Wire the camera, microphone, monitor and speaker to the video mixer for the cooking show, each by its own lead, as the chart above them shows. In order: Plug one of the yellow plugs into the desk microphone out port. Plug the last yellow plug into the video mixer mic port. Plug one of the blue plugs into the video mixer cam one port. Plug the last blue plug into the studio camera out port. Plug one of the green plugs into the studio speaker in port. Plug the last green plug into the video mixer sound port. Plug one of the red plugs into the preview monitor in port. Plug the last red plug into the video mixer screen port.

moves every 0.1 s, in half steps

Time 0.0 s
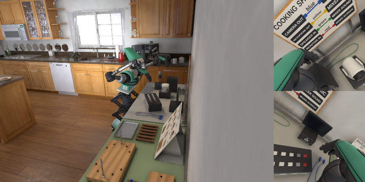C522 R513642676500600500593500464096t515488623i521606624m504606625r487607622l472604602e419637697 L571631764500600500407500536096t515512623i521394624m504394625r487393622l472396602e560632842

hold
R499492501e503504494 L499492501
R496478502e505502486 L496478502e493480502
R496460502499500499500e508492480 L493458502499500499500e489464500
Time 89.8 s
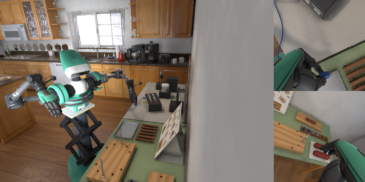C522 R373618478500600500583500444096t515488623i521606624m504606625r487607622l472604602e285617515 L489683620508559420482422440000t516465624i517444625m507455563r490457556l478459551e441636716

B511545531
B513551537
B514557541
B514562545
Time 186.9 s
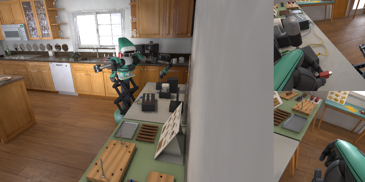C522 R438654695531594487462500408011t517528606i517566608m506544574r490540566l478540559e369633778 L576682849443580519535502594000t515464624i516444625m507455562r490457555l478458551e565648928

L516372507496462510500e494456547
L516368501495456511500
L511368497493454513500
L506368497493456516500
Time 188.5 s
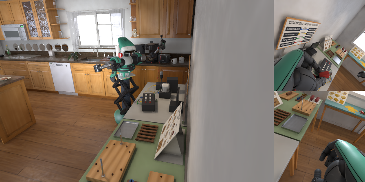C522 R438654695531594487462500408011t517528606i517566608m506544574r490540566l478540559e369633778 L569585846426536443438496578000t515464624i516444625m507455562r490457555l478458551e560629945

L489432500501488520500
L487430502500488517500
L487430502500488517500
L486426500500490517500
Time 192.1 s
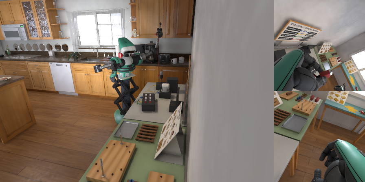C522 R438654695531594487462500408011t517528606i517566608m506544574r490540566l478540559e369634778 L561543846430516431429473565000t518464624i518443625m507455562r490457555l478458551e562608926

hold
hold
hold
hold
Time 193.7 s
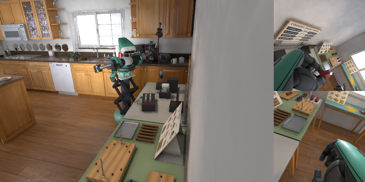C522 R438654695531594487462500408011t517528606i517566608m506544574r490540566l478540559e369634778 L561543846430516431429473565000t518464624i518443625m507455562r490457555l478458551e562608926

hold
hold
hold
hold
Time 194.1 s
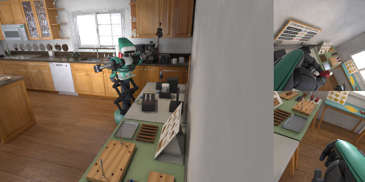C522 R438654695531594487462500408011t517528606i517566608m506544574r490540566l478540559e369634778 L561543846430516431429473565000t518464624i518443625m507455562r490457555l478458551e562608926

hold
hold
hold
hold
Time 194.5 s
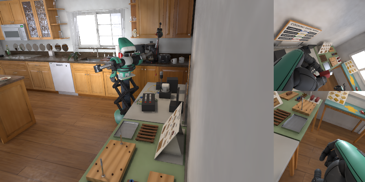C522 R438654695531594487462500408011t517528606i517566608m506544574r490540566l478540559e369634778 L561543846430516431429473565000t518464624i518443625m507455562r490457555l478458551e562608926

hold
hold
hold
hold
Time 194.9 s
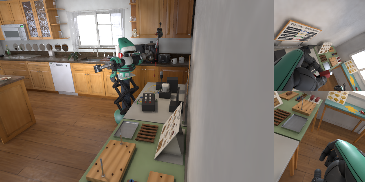C522 R438654695531594487462500408011t517528606i517566608m506544574r490540566l478540559e369634778 L561543846430516431429473565000t518464624i518443625m507455562r490457555l478458551e562608926

hold
hold
hold
hold
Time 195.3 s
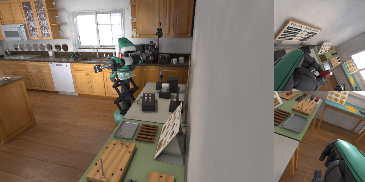C522 R438654695531594487462500408011t517528606i517566608m506544574r490540566l478540559e369634778 L561543846430516431429473565000t518464624i518443625m507455562r490457555l478458551e562608926

hold
hold
hold
hold
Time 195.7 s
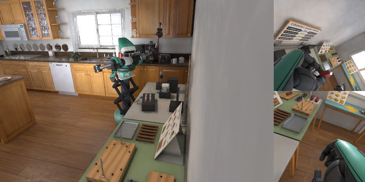C522 R438654695531594487462500408011t517528606i517566608m506544574r490540566l478540559e369634778 L561543846430516431429473565000t518464624i518443625m507455562r490457555l478458551e562608926

hold
hold
hold
Lt502476490
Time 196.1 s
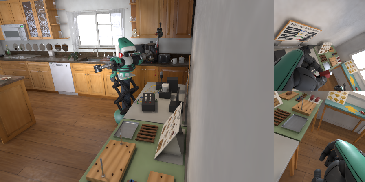C522 R438654695531594487462500408011t517528606i517566608m506544574r490540566l478540559e369634778 L561543846430516431429473565000t518464624i518443625m507455562r490457555l478458551e562608926

hold
hold
hold
hold
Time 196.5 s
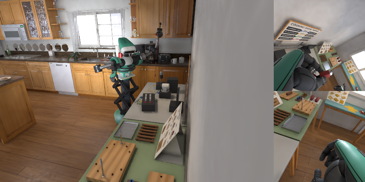C522 R438654695531594487462500408011t517528606i517566608m506544574r490540566l478540559e369634778 L561543846430516431429473565000t517464624i518443625m507455562r490457555l478458551e562608926

hold
hold
hold
hold
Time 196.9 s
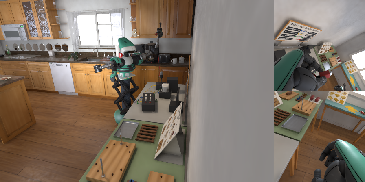C522 R438654695531594487462500408011t517528606i517566608m506544574r490540566l478540559e369634778 L561543846430516431429473565000t517464624i518443625m507455562r490457555l478458551e562608926

hold
hold
hold
hold
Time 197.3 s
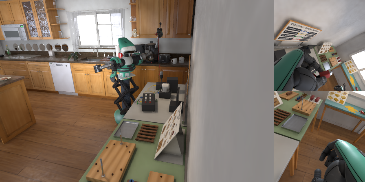C522 R438654695531594487462500408011t517528606i517566608m506544574r490540566l478540559e369634778 L561543846430516431429473565000t517464624i518443625m507455562r490457555l478458551e562608926

hold
hold
hold
hold
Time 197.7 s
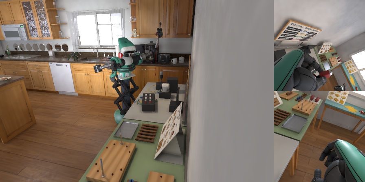C522 R438654695531594487462500408011t517528606i517566608m506544574r490540566l478540559e369634778 L561543846430516431429473565000t517464624i518443625m507455562r490457555l478458551e562608926

hold
hold
hold
hold
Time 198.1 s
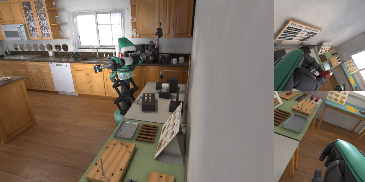C522 R438654695531594487462500408011t517528606i517566608m506544574r490540566l478540559e369634778 L561543846430516431429473565000t517464624i518443625m507455562r490457555l478458551e562608926

hold
B501499500
B502495500
B504490501
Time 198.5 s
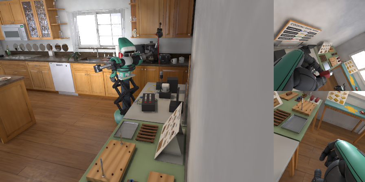C522 R437654694531594487462500408011t517528606i517566608m506544574r490540566l478540559e369634777 L561543846430516431429473565000t517464624i518443625m507455562r490457555l478458551e562608925

B507485502
B510480503
B512474503
B514469504
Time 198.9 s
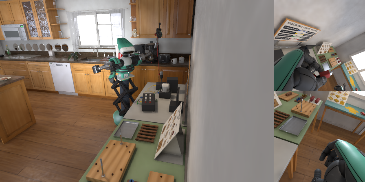C522 R435654685531594487463500407011t517528606i517566608m506544574r490540566l478540559e366634769 L557543837430516430429473565000t517464624i518443625m507455562r490457555l478458551e558608918

L497498497 B516465504
B518461505
B520456505
B522452506
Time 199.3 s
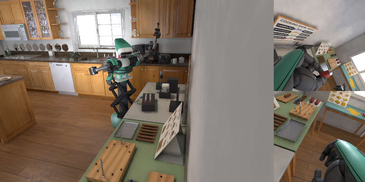C522 R431654668532594488464500407011t517528606i517566608m506544574r490540566l478540559e361634752 L551543822431516429428473564000t517464624i518443625m507455562r490457555l478458551e551608903

B523448506
B525444507
B527441507
B529439508
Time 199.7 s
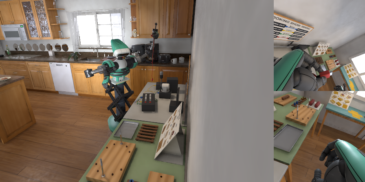C522 R425654644532594488466500406011t517528606i517566608m506544574r490540566l478540559e354634727 L542543800433516428427473562000t517464624i518443625m507455562r490457555l478458551e541608882

B530436508
B530433508
B531432508
B532431509
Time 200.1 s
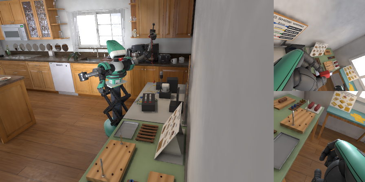C522 R419654615532594489468500405011t517528606i517566608m506544574r490540566l478540559e346634697 L532543774435516426425473560000t517464624i518443625m507455562r490457555l478458551e530608857

B533429509
B533428509
B533428509
B533429509
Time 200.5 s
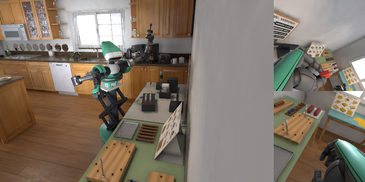C522 R414655584532594490471500404011t517528606i517566608m506544574r490540566l478540559e339634665 L523543746436516424424472558000t517464624i518443625m507455562r490457555l478458551e518608829

B532429508
B532430508
B531431509
B531433509
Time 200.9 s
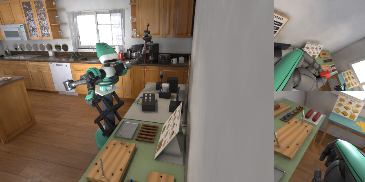C522 R409654555533594491473500404011t517528606i517566608m506544574r490540566l478540559e332634633 L514543719438516423422473556000t517464624i518443625m507455562r490457555l478458551e508608801

B530435508
B529437507
B528440507
B526443507
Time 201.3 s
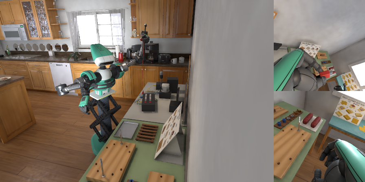C522 R406655528533594492475500403011t517528606i517566608m506544574r490540566l478540559e327634604 L507543694440516422421473555000t517464624i518443625m507455562r490457555l478458551e499608776

B525447507
B523450506
B521454506
B519458505
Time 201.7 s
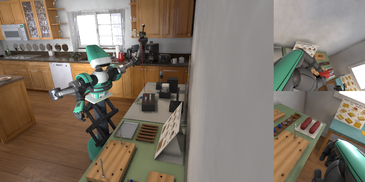C522 R404655506533594492477500403011t517528606i517566608m506544574r490540566l478540559e323634581 L502543675441516421420472553000t517464624i518443625m507455562r490457555l478458551e492608756

B517463505
B515467504
B512472503
B510477502
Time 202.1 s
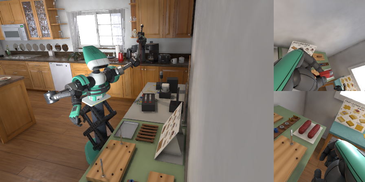C522 R402655493533594493478500403011t517528606i517566608m506544574r490540566l478540559e321634565 L499543662442516420420472553000t517464624i518443625m507455562r490457555l478458551e487608742

B508482502
B506487502
B504493501
hold
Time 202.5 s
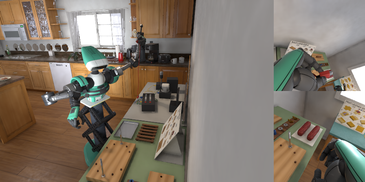C522 R402655488533594493478500402011t517528606i517566608m506544574r490540566l478540559e320634559 L498543658443516420419472552000t517464624i518443625m507455562r490457555l478458551e486608736

hold
hold
hold
hold
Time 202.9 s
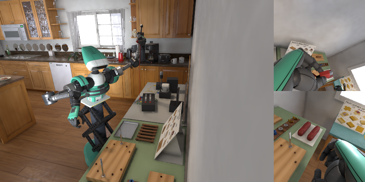C522 R402654488533594493478500402011t517528606i517566608m506544574r490540566l478540559e320634558 L498543659443516420419473552000t517464624i518443625m507455562r490457555l478458551e486608736

hold
hold
hold
hold
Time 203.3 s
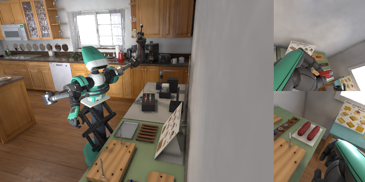C522 R402654488533594493478500402011t517528606i517566608m506544574r490540566l478540559e320634558 L498543658443516420419473552000t517464624i518443625m507455562r490457555l478458551e486608736

hold
hold
hold
hold
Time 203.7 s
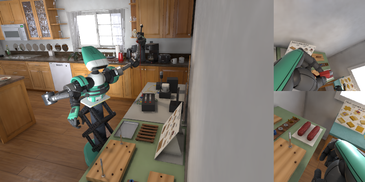C522 R402654488533594493478500402011t517528606i517566608m506544574r490540566l478540559e320634558 L498543658443516420419473552000t517464624i518443625m507455562r490457555l478458551e486608736

hold
hold
hold
hold
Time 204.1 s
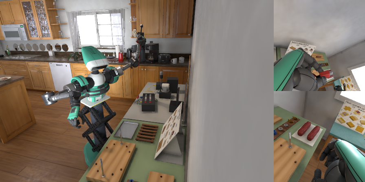C522 R402654488533594493478500402011t517528606i517566608m506544574r490540566l478540559e320634558 L498543658443516420419473552000t517464624i518443625m507455562r490457555l478458551e486608736

hold
hold
hold
hold
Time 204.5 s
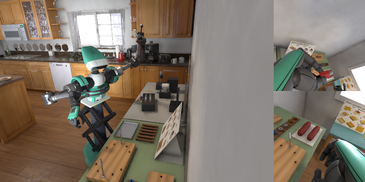C522 R402654488533594493478500402011t517528606i517566608m506544574r490540566l478540559e320634558 L498543658443516420419473552000t517464624i518443625m507455562r490457555l478458551e486608736

hold
hold
hold
hold
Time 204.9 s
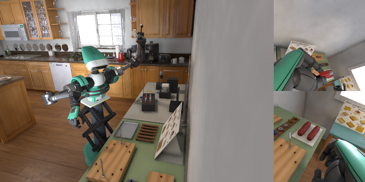C522 R402654488533594493478500402011t517528606i517566608m506544574r490540566l478540559e320634558 L498543658443516420419473552000t517464624i518443625m507455562r490457555l478458551e486608736

hold
hold
hold
hold
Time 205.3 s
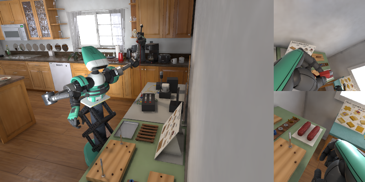C522 R402654488533594493478500402011t517528606i517566608m506544574r490540566l478540559e320634558 L498543658443516420419473552000t517464624i518443625m507455562r490457555l478458551e486608736

hold
hold
hold
hold
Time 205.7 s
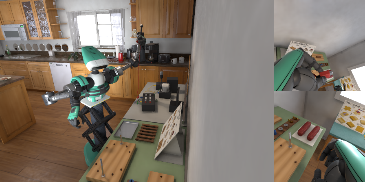C522 R402654488533594493478500402011t517528606i517566608m506544574r490540566l478540559e320634558 L498543658443516420419473552000t517464624i518443625m507455562r490457555l478458551e486608736

hold
hold
hold
Lt504476490i503523490
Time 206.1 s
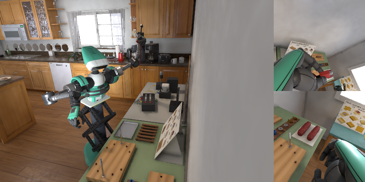C522 R402654488533594493478500402011t517528606i517566608m506544574r490540566l478540559e320634558 L498543658443516420419473552000t517464624i517443625m507455562r490457555l478458551e486608736

hold
hold
hold
hold
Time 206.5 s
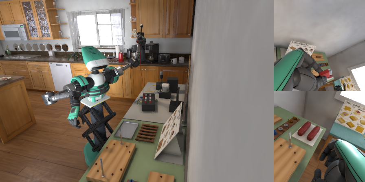C522 R402654488533594493478500402011t517528606i517566608m506544574r490540566l478540559e320634558 L498543658443516420419473552000t518464624i516443626m507455562r490457555l478458551e486608736

hold
Lt501477490
hold
hold
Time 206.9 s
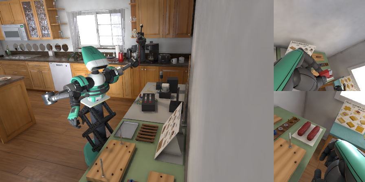C522 R402654488533594493478500402011t517528606i517566608m506544574r490540566l478540559e320634558 L498543658443516420419473552000t518463624i516443626m507455562r490457555l478458551e486608736

hold
hold
hold
Lt501478491i505524489
